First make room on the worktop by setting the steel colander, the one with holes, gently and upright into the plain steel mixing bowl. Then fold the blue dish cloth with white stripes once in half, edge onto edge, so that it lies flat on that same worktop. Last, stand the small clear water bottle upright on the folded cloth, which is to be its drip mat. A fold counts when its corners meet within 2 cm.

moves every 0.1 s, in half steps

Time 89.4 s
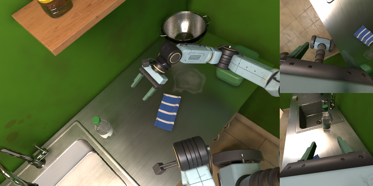C559 R464696356431560460442488581070e563701396 L508684274500600499499501600110e532653208

R416490449492530498500
R416494449492530498500
R418496448492530498500
R418496448492530498500
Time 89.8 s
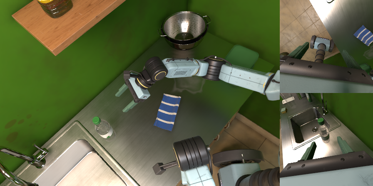C559 R446694344425560473462494592070e547699381 L508684274500600499499501600110e532653208

R422498450492528498500
R430498456493526497500
R447500467494520499500
R467502481497512499500
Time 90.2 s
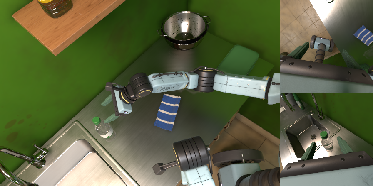C559 R431693334422560484479499598070e536694365 L508684274500600499499501600110e532653208

R483504492
R494502499500502500500
hold
hold
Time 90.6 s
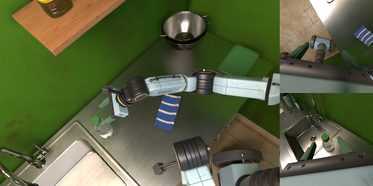C559 R429693333421560486482499598070e535693362 L508684274500600499499501600110e532653208

hold
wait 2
R498502501
hold
hold
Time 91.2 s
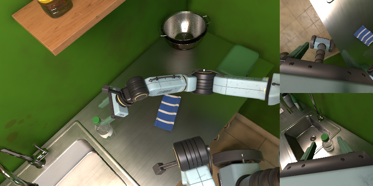C559 R428694333421560486482499598070e535693362 L508684274500600500499501600110e532653208

R491506494498502501500
R478514488
R464526484
R455532485500500500460
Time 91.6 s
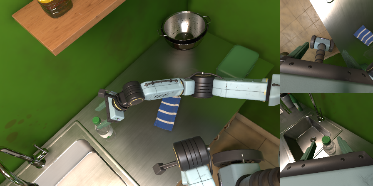C559 R423698330421560486483500598070e533693358 L508684274500600499499501600110e532653208

R460530489500500500460
R471520495500500500460
R486510500500500500460
R496504500500500500460
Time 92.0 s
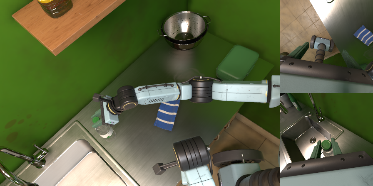C559 R417701329421560486482500598031e531690351 L508684274500600499499501600110e532653208

R500500500500500500469
hold
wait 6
R503488501
R508474502
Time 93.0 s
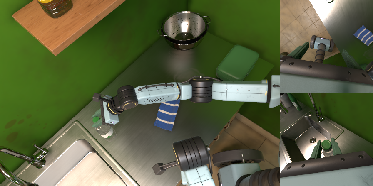C559 R418701329422561486482500598031e531690351 L508684274500600499499501600110e532653208

R525454510
R549446519
R575460529
R589482534
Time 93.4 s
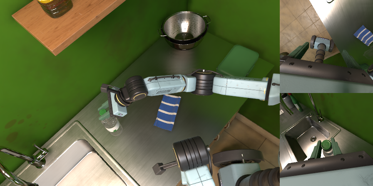C559 R430692334421560486483500598031e534692361 L508684274500600500499500600110e532653208

R596494537e550538584
R596494537
R596496537
R596498537
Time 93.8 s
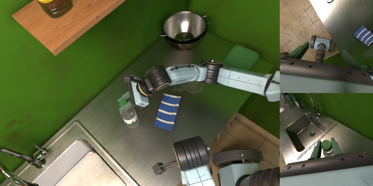C559 R451692342421560486483500598031e546700378 L508684274500600500499500600110e532653208

R596498537
R596498537
R598500536
R596500537
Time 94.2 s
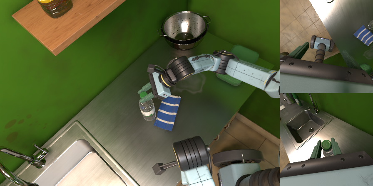C559 R472692350421560486483501598031e561703393 L508684274500600500499500600110e532653208

R593502536
R588504535e591478559
R571512527e585474549
R550520520e572476535
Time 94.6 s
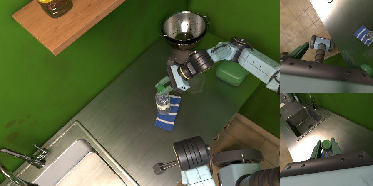C559 R488694357421560486483501598031e579700405 L508683274500600500499500600110e532653208

R531524511e553484524
R519520507
R509510504
hold
